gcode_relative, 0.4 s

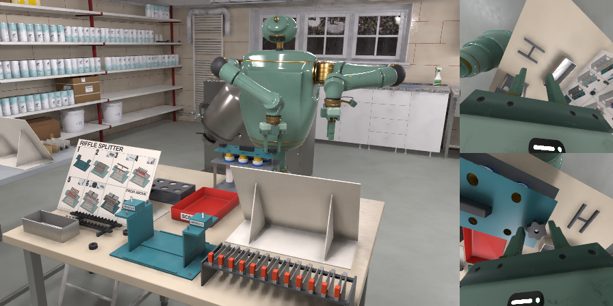R 337 79 209, 0 0 -100, -54 84 0, 48. L 342 325 299, 0 0 -100, 96 30 0, 40. Base. Camera 1939 570 663, -88 -38 -27, -40 92 1

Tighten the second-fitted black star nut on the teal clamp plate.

T1 G91 G1 X0.0 Y-0.6 Z0.6 A0.0 B0.0 C1.7 S44.1
